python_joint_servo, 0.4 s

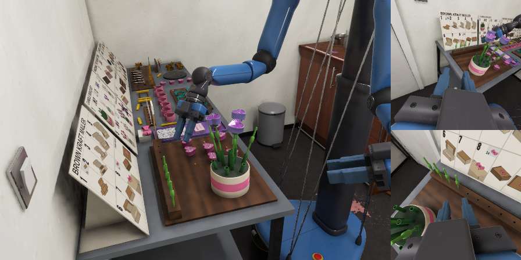R joints -15 18 81 16 -60 -24, 653 -1 164, 55 40 -73, 59 -81 -1, 28. L joints 60 12 90 73 -105 -82, 451 450 257, 70 -63 -34, -67 -74 0, 30. Torso joints 832. Base. Camera 899 829 660, -30 -83 -48, -93 37 -6
right.servo_j([-0.270, 0.317, 1.419, 0.287, -1.040, -0.412])
right.gripper.move(0.028)
left.servo_j([1.051, 0.215, 1.575, 1.268, -1.841, -1.432])
left.gripper.move(0.030)
torso.move(0.832)
base.move(0.000, 0.000, 0.000)

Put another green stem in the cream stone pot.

right.servo_j([-0.305, 0.476, 1.107, 0.254, -0.886, -0.376])
left.servo_j([1.051, 0.215, 1.576, 1.268, -1.842, -1.432])
